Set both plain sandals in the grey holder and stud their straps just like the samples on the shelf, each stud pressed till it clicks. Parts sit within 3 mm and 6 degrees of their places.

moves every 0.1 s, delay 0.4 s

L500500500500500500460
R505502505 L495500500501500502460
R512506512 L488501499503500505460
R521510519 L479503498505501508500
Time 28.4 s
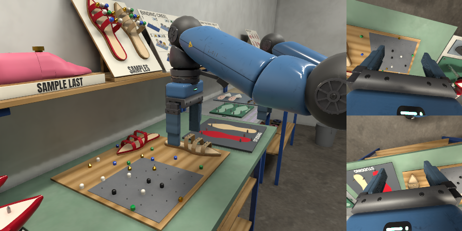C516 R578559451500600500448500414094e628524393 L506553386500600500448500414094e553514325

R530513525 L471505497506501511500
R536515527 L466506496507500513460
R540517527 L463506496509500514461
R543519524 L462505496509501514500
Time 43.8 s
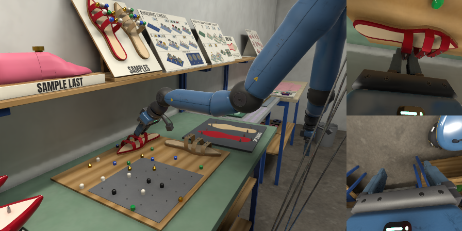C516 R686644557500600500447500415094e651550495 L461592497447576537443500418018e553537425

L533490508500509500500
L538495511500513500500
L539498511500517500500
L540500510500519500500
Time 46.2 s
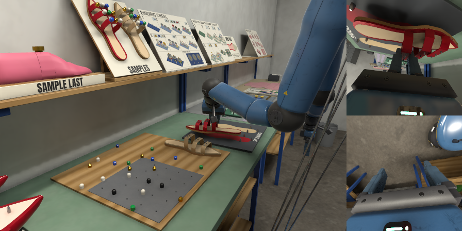C516 R686644557500600500447500415094e651550495 L554584517526577558409500541017e579547414

L502500500500501500500
hold
hold
L500502500
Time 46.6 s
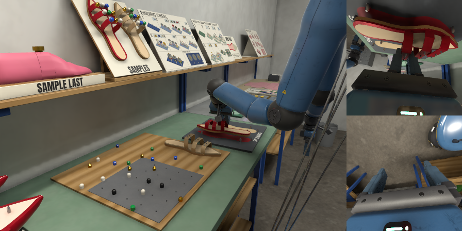C516 R686644557500600500447500415094e651550495 L561586518533576556414500550017e579547415

L500504500
L500506500500499500500
L500507500
L500508499
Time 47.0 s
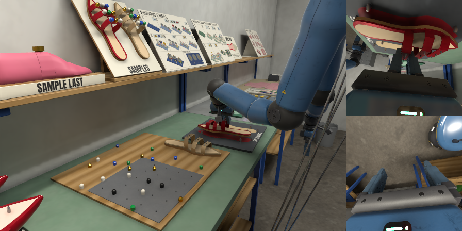C516 R686644557500600500447500415094e651550495 L561586519533577555414500551017e579547415

L500507499
L500506500
L501505500
hold
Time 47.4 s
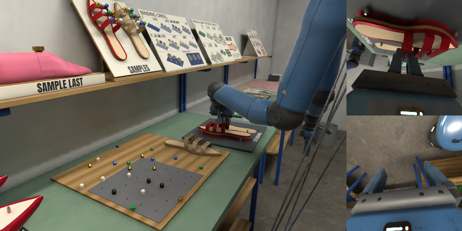C516 R686644557500600500447500415094e651550495 L561589518532577555413501550017e579547415

hold
L500501500500500500500
hold
L500500500
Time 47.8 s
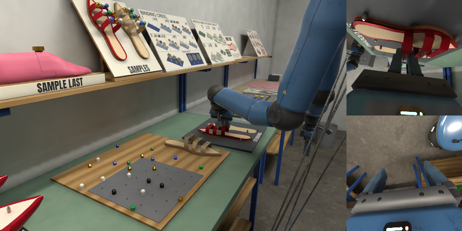C516 R686644557500600500447500415094e651550495 L561591518532577556413500550017e579547415

hold
hold
hold
L500499500
hold
hold
hold
L500500500500500500514
L500500500500500500510
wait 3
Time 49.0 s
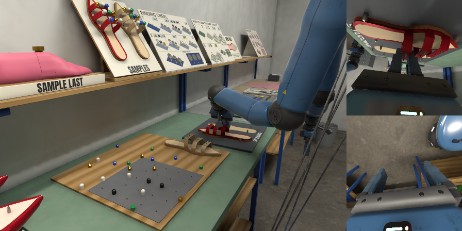C516 R686644557500600500447500415094e651550495 L561591518532577556413500550017e579547415

L499493499
L498483499
L490480493499500500500
L478484484498500501500
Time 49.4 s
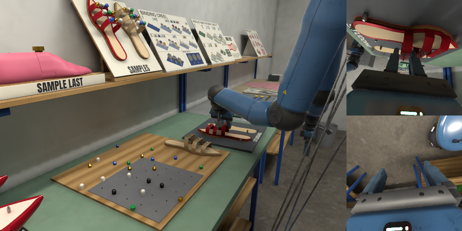C516 R686644557500600500447500415094e651550495 L561591518532577556413500550027e579547415

L472491479494501504500
L471498477488501507500
L472501477485501509500
L473502477484500509500
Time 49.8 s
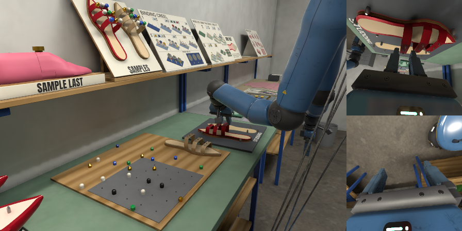C516 R686644557500600500447500415094e651550495 L558585516532577555413500550027e578547414

R500500500 L473502478484500509500
L472502477483501509500
L471501476483501510500
L471501476484501510500
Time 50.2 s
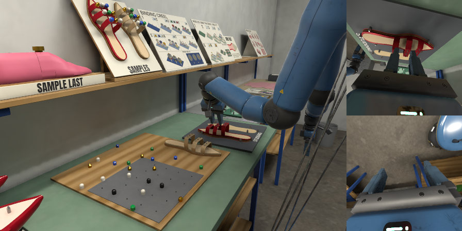C516 R686644557500600500447500415094e651550495 L546584506524588540414500551027e575546417

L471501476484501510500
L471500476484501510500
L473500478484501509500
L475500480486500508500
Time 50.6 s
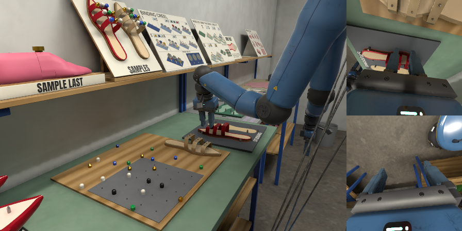C516 R685644557500600500447500415094e651550494 L532585495509598515414500552027e571544422

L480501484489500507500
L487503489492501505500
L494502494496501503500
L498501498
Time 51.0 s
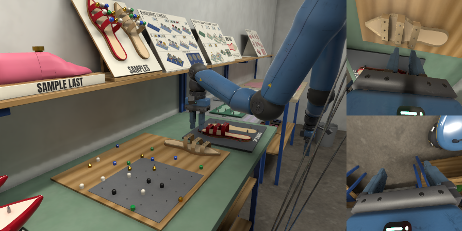C516 R686644557500600500447500415094e651550494 L521585486497600495415501552027e567542426

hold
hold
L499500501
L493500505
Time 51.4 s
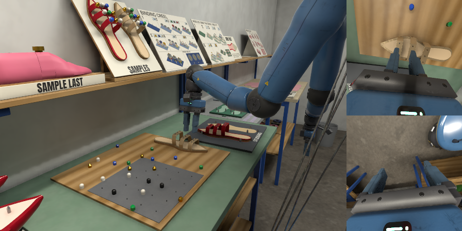C516 R685644557500600500447500415094e651550494 L516586482491599485415500553027e567541426

L485500510
L480501514
L478502516
L480501514
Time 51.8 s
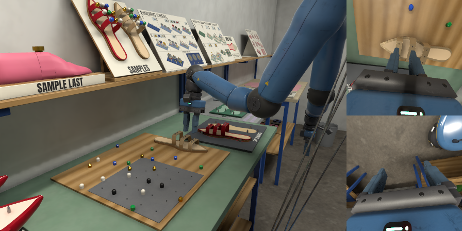C516 R686644557500600500447500415094e651550494 L515586483491599486415500553027e566541427

L484499510
L492499505
hold
hold
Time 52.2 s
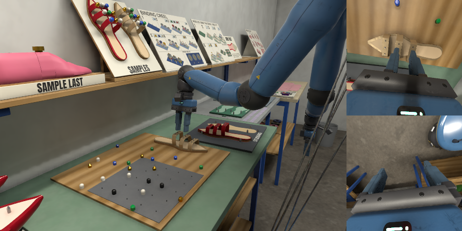C516 R685644557500600500447500415094e651550494 L505586490491599485415500553027e559535434

hold
hold
L499507499
L499515499
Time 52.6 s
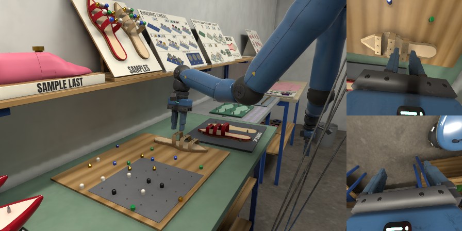C516 R685644557500600500447500415094e651550494 L504586491491599485415500553027e558534436

L500517499
L500514500
L500508500
hold
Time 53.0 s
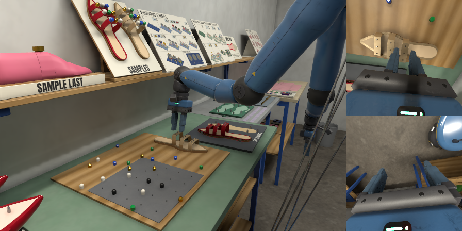C516 R685644557500600500447500415094e651550494 L503590490491599485415500553027e558534436

hold
hold
L500499500500500500472
hold
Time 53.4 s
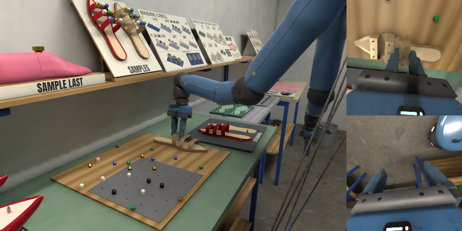C516 R685644557500600500447500415094e651550494 L504593490491599485415500553027e558534436

hold
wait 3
L502494501
L504483503
L509474506500498500500
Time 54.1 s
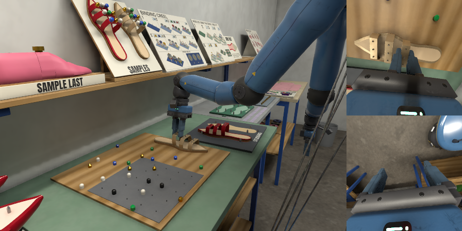C516 R685644557500600500447500415094e651550494 L503593490491599485415500553017e558534436

L515472511501496501500
L518476513502492502500
L517482512504486502500
L514487511505483502500
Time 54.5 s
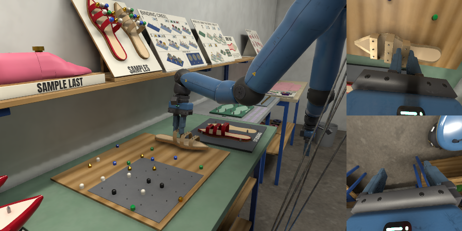C516 R685644557500600500447500415094e651550494 L505587492491599486415500552017e559534436

L512489510505482502500
L512489510505482501500
L513490511505482500500
L513491511505482500500
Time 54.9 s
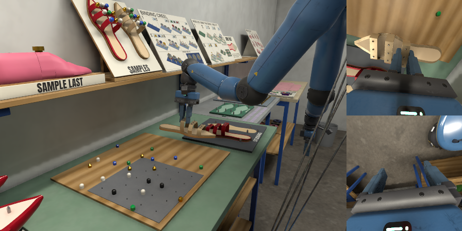C516 R686644557500600500447500415094e651550494 L513579497490599489406494535017e562535438

L514491511505482500500
L515493510504483499500
L515494510504482498500
L514494510503482497500
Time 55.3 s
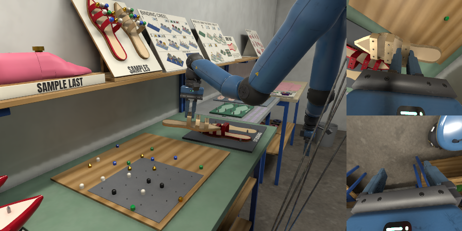C516 R685644557500600500447500415094e651550494 L518575502491599494401492507017e563535438

L515496510502482496500
L515497510502482496500
L514498510502482497500
L514498510502482497500
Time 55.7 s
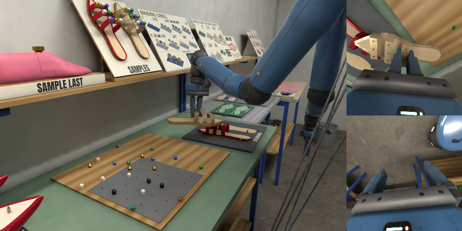C516 R685644557500600500447500415094e651550494 L525572507496600498403495476017e565534440

L515498510502482496500
L515498510502482496500
L514499510502482497500
L514499511502482497500
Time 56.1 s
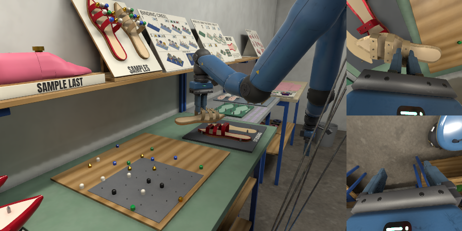C516 R685644557500600500447500415094e651550494 L532571511501600500413501450017e566533442

L514499511502482496500
L514498511502482496500
L514498510502482496500
L514499510502482496500
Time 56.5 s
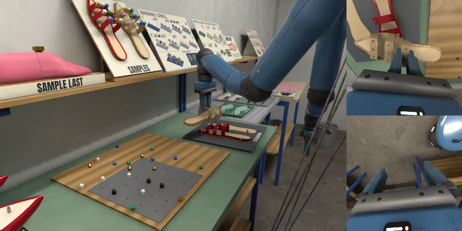C516 R685644557500600500447500415094e651550494 L537571516505600503428506430017e567533443

L514499510501482497500
L514498510501482497500
L514498510502482496500
L515499510502481496500
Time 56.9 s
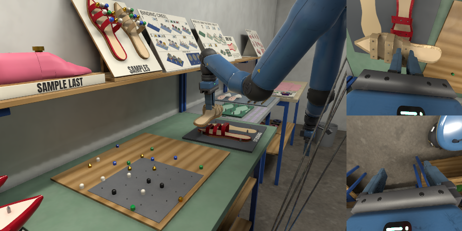C516 R685644557500600500447500415094e651550494 L543571520509599508451512414017e568533444

L515498510501482496500
L514498510501482496500
L513499511502482496500
L513500510501482496500
